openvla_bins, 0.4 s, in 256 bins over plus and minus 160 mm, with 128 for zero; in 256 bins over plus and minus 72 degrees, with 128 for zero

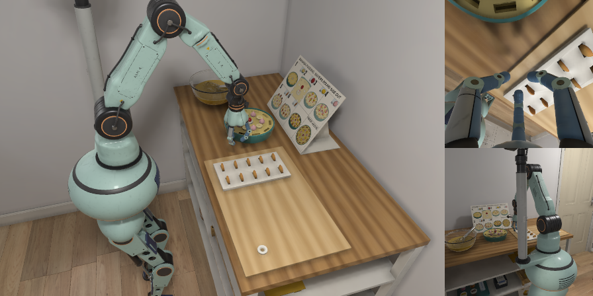R 56 -38 1335, 2 77 64, 53 53 -66, 35, tips 0 -26 146, 22 13 146, -22 12 146. Base. Camera 921, 0 -77 -63

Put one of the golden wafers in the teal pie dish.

90 178 86 128 115 118 62 128 128 128 128 128 128 128 128 128 128 128 128
